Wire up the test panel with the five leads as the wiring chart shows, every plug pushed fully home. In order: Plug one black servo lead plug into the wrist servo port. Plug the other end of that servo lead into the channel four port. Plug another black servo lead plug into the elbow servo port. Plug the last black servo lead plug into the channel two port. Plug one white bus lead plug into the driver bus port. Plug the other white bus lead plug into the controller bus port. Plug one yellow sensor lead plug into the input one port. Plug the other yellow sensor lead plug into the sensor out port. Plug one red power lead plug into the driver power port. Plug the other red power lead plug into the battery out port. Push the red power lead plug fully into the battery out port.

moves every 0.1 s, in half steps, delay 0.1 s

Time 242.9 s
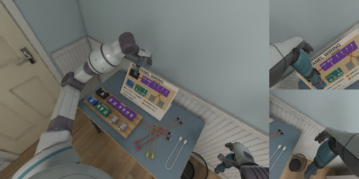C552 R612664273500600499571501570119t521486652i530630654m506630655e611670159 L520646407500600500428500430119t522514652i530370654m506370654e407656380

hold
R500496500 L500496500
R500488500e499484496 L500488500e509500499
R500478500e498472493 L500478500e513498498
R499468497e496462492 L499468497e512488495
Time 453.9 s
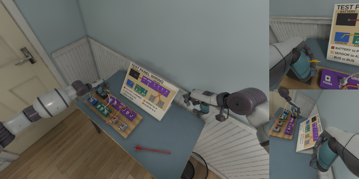C552 R580644328501600500451500587010t524536633i526580635m509554593e632581200 L451708403548588497483506402000t523456633i528433636m509444579e343653293

L491462495505532516500
L489462495505534516500
L487464494507534517500e490454524
L487466494507534517500
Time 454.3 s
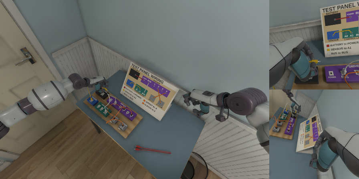C552 R580644328501600500451500587010t524536633i526580635m509554593e632581200 L448700401535593492459507409000t523456633i528433636m509444579e340643299

L488466492510532516500
L486468491510532516500
L485468489510532514500t503482490i503517489m500500499
L483468486512534514500t504481490i504518489
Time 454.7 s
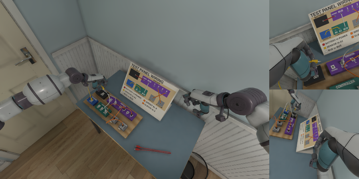C552 R580644328500600500451500587010t524536633i526580635m509554593e632581201 L444693400521597492437508423000t523456633i528433636m509444579e338635302

L482472484513534512500t504480489i504519488
L480474483514532510500
L479480481514532510500
L477482478515532511500
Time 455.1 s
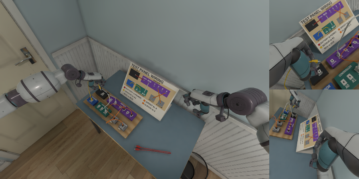C552 R580644328500600500451500587010t524536633i526580635m509554593e632581200 L440688396511599499419508442000t523456633i528433635m509444578e335631302

L478484476516532509500
L480488475515530507500
L488494484510518503500
L497498497502506501500
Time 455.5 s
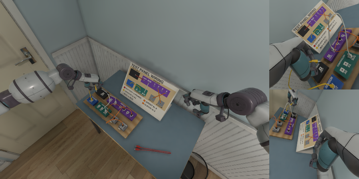C552 R580644328500600500451500587010t524536633i526580635m509554593e632581200 L435685392506599510408509462000t523456633i528433635m509444578e330628299

Lt503482490i504517489
Lt502486493i503514492m500499499
Lt502490495i502510495
hold
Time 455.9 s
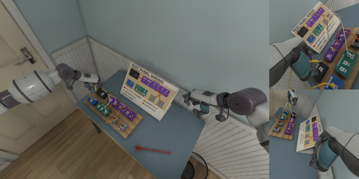C552 R580644328500600500451500587010t524536633i526580635m509554593e632581200 L435685392506599510407509464000t523457634i528433636m509444578e329628298

hold
Lm500500501
L496500492504508501500
L488496479511520504500
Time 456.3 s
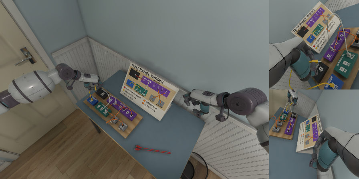C552 R580644328501600500451500587010t524536633i526580635m509554593e632581200 L435684392506599510407509464000t523457634i528433636m509443578e329628298

L482494469515530505500e474486482
L483494466518532503500
L488496465518532501500t502488495i502511494m500501500
L490498465518532501500
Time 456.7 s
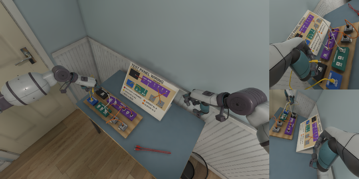C552 R580644328500600500451500587010t524536633i526580635m509554593e632581200 L432683385506598521401509486000t523457634i528433636m509443578e325626295

L496500465517534499500
L499502464517532499500t502486493i503513492
L505502464518532497500t502484492i503515491
L511506466518532497500t502485493i503514492
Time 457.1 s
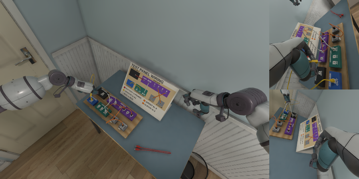C552 R580644328500600500451500587010t524536633i526580635m509554593e632581200 L431683378513594533401510512000t523457634i527433636m509444578e320626289

L516512469516532495500t503484492i503515491
L518518474516532495500t503482491i503516490
L519522479515532492500t504480490i504518489
L520526483515534492500t503480489i503518488e509522499
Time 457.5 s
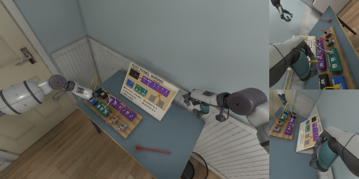C552 R580644328500600500451500587010t524536633i526580635m509554593e632581200 L435686372526588540408510537000t523457634i528433636m509444578e319629286

L516530488516534490500
L515530492514532490500
L515532492514532490500
L514534494514532488500t504481490i503517489
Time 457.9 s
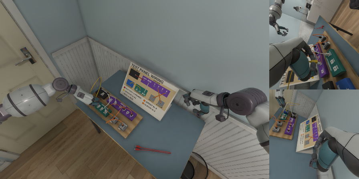C552 R580644328501600500451500587010t524536633i526580635m509554593e632581200 L440692369543581541421511560000t523457633i528433635m509444578e322635286

L512536495512532487500i503518489
L511536499512532487500i503517489
L511536499510532486500
L509536499510532486500t504480489i504518488e537528516
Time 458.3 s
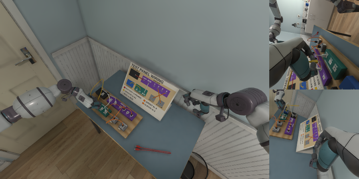C552 R580644328501600500451500587010t524536633i526580635m509554593e632581200 L443699368560571536440512579000t523457633i528433635m509444578e328643286

L508534500509530486500
L506530500506526487500t503481490i503517489
L507530498505522491500
L504526501504514495500t504480489i504518488
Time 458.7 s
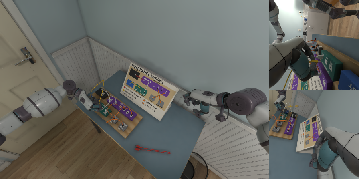C552 R580645328501600500451500587010t524536633i526580635m509554593e632581200 L445706367574562525460512591000t523457633i528433635m509444578e336650289

L504520501501506498500
L503510499500502500500t503483492i502515491
Lt503487494i502511494m500499499
Lt502490495i501509495
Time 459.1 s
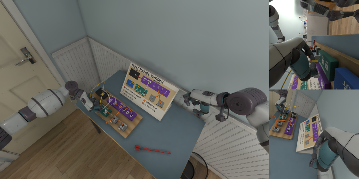C552 R580644328501600500451500587010t524536633i526580635m509554593e632581200 L446709367577560522464512593000t523457634i528433635m509444578e340653291

Li501509495
Lm500500501
hold
L499502502495500496500
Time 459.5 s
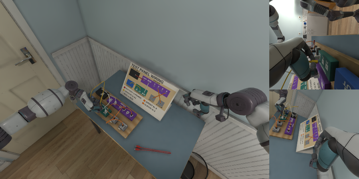C552 R580644328500600500451500587010t524536633i526580635m509554593e632581200 L446709367577560522464512593000t523457633i527433636m509444578e340653291

L503504505488500492500
L505504504486500490500
L503504503
L499506502
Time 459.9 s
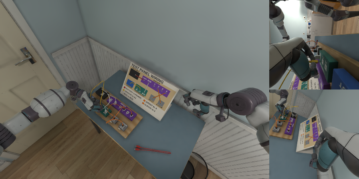C552 R580644328501600500451500587010t524536633i526580635m509554593e632581200 L447709368580558517465521591000t523457633i527433636m509444578e343655292

hold
L501506498
L501508498
L500510500
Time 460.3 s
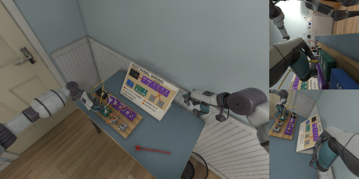C552 R580644328501600500451500587010t524536633i526580635m509554593e632581200 L447711367580557517465521591000t523457633i527433636m509444578e344655292

L499510502
L500510500
L500512500t503489495i502510495e501498504
L502514501t503487494i502512493
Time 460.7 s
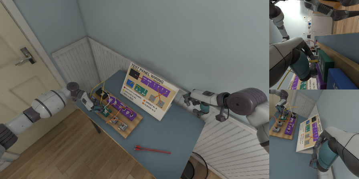C552 R580644328500600500451500587010t524536633i526580635m509554593e632581200 L447712368580557517465521591000t522457633i527433635m509444578e344656292

L502512501t503485493i503514492
L502514501t503483492i503516491
L502516501t504482491i503517490
L500518500t505480490i504519489
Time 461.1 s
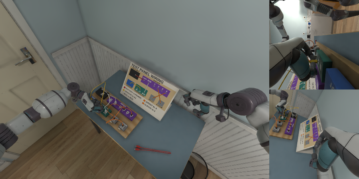C552 R580644328500600500451500587010t524536633i526580635m509554593e632581200 L447714368580558518465520591000t521456633i528433635m509444578e345656292

L500516500
L500516500
L500516500
hold
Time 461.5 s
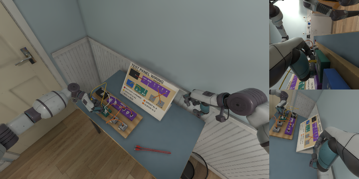C552 R580644328500600500451500587010t524536633i526580635m509554593e632581200 L447715368580558518465520591000t520456633i528433635m509444578e345656292

hold
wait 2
R496522499499502502500t500496500i499504500 L499506502
R490546497499504504500t500492501i499508500 Lt506485493i503514492
R483570493500508508500t500490501i499510500 L499504502t502495498i501505498
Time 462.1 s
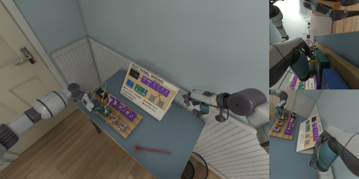C552 R580646328500600500452500588011t524536633i526581635m509554593e632581200 L447715368580558518465520592000t520456633i528433635m509444578e345656292

R476584489501512511500t500489503i498511503 Lt500501500i500501500
R466588481500512513500t497489509i498508507 Li500499500
R455584476500512513500t496491511i497507511 Lt500501500
R444572470502512513500t497495508 L499502502t500501500
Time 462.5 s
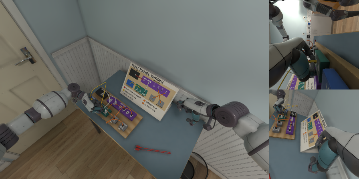C552 R574663325493600499458497591031t523523637i524594639m509554593e632584200 L447715368580558517465520591000t520457633i527432636m509444578e345657292

R432556464503512511500t498498505i499504506e499508497 Lt501503499i500498499
R423538459503512511500t499500501i499503502e499506497 Lt502507500i499492499m500501504
R417524458502512513500e502504494 Lt503508501i499487499m500501507
R415524455502514513500t502499500 Lt503505501m500500507
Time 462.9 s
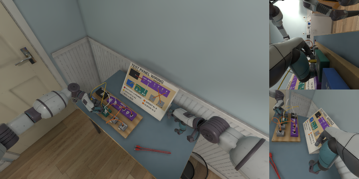C552 R559675318484599502468493594039t520517646i522600648m509554593e632587199 L447715368580557518465520591004t521460632i527428635m509444579e346656292

R414522459502514513500t502498501 L498496499t502501500i499496500m500500507
R421536463502512513500 L487480496t502499500m500500507
R431556466502512513500 L474462488i500502500m500501506
R442570470505512512500 L462444482m500501504e449468482
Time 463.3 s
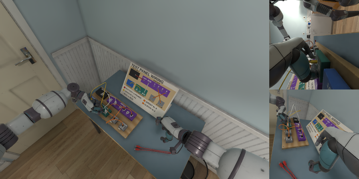C552 R541681309475597505478489597041t522516647i522601648m509554593e632590201 L446714367580558518465520591012t524465633i526419635m509445589e344656291

R454578473505512512500 L453434475499500502500t500499500e440458477
R463582478505512512500 L456434474498492508500e434454469
R472584481505512512500 L461442476496484513500e433452465
R482582484505512510500 L463446478495478517500e433446465
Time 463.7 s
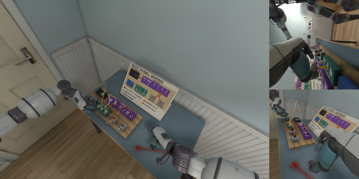C552 R529697303467594510488485598041t522516647i522601648m509554593e631599207 L436700363577560520461519590010t524464633i526420635m509446593e331647286

R486574490503510509500 L461446477494474519500e433438465
R492560493502508507500 L457446476492474520500
R497544497503506503500e493528510 L455450476490474520500
R498526499 L453452477490474520500
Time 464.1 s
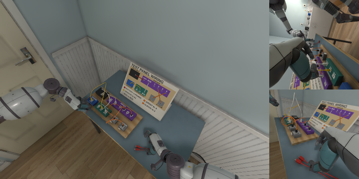C552 R526713300462591515497483598041t522516647i522601648m509554593e629610210 L427689358562572530443516580010t524463633i526420635m509446593e316634278

L449458476488476519500
L444464477486476517500
L441470480486474517500
L436476484485474516500
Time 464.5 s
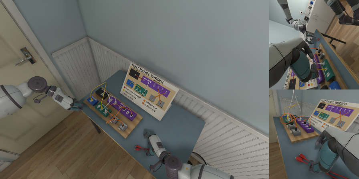C552 R525716300462591516498481598041t522516647i522601648m509554593e628612211 L415680353544583534426512566010t524463633i526420635m509446593e305619270

L434482490483474516500
L433484500483474516500
L438478512483474516500
L451464525481474515500
